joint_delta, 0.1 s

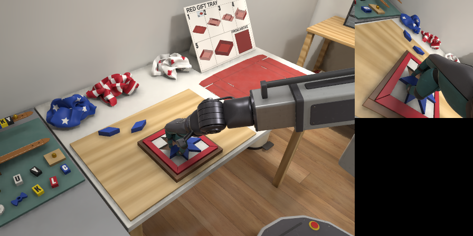R joints -56 73 69 -35 -50 62, 449 476 845, 2 0 -100, 98 19 2, 7, tips 15 28 122, 16 66 123, 7 33 72, -8 29 66, -17 31 59. Torso joints 701. Base. Camera -87 800 1492, 66 -40 -64, -49 -87 4

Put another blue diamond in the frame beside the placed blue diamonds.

R501499501504501498493t500504499i500496499m500500500r500500499l500500501 B500500500
